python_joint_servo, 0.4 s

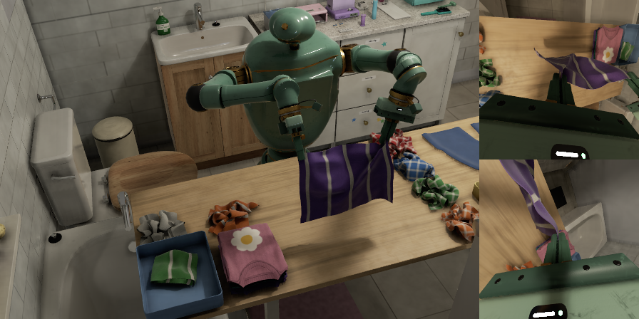R joints 125 38 -91 99 106 -96 11, 623 -164 316, 62 3 -78, 78 -17 61, 2. L joints 123 12 -87 43 147 -110 56, 663 86 341, 16 -36 -92, -27 -91 30, 2. Torso joints 239. Base. Camera 1736 -584 1243, -77 16 -62, 26 96 -7
right.servo_j([2.182, 0.656, -1.581, 1.724, 1.851, -1.682, 0.193])
right.gripper.move(0.002)
left.servo_j([2.153, 0.217, -1.516, 0.747, 2.558, -1.922, 0.978])
left.gripper.move(0.002)
torso.move(0.239)
base.move(0.000, 0.000, 0.000)

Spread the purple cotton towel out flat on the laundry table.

right.servo_j([2.217, 0.609, -1.625, 1.668, 1.846, -1.752, 0.194])
right.gripper.move(0.003)
left.servo_j([2.085, 0.084, -1.371, 0.468, 2.494, -2.003, 1.062])
left.gripper.move(0.003)
torso.move(0.238)
